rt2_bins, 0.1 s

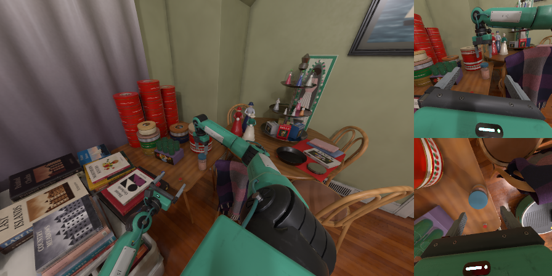R 572 -661 178, -1 0 -100, -98 21 1, 80. L 505 -353 207, 22 -98 0, -93 -21 -28, 107. Camera 107 -77 722, 50 -70 -52, -81 -58 0

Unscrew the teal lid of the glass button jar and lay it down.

0 129 124 119 128 128 128 76 128 128 128 128 128 128 7
